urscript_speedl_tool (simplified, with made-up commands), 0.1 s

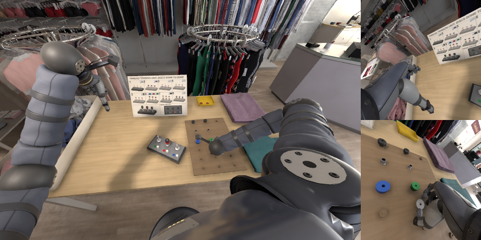R 211 671 371, 1 100 2, 56 -3 83, 18, tips 17 24 106, 17 70 107, 6 43 74, -10 40 66, -21 39 59. L -305 307 391, 0 100 0, 47 0 -88, 96, tips 15 12 123, 21 -106 124, 4 -106 125, -13 -107 122, -28 -104 102. Base. Camera 684, 0 74 67, 100 0 0

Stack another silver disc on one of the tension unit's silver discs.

right: speedl(in_tool([0.000, 0.000, 0.000, 0.00, 0.00, 0.00]), a=5)
right: rq_move(204)
right: set_thumb([-0.001, -0.010, 0.001])
right: set_index([0.000, 0.000, 0.000])
right: set_middle([0.000, 0.000, 0.000])
right: set_ring([0.000, 0.000, 0.000])
right: set_little([0.000, 0.000, 0.000])
left: speedl(in_tool([0.000, 0.000, 0.000, 0.00, 0.00, 0.00]), a=5)
left: rq_move(0)
left: set_thumb([0.000, 0.000, 0.000])
left: set_index([0.000, 0.000, 0.000])
left: set_middle([0.000, 0.000, 0.000])
left: set_ring([0.000, 0.000, 0.000])
left: set_little([0.000, 0.000, 0.000])
set_base([0.000, 0.000, 0.00])
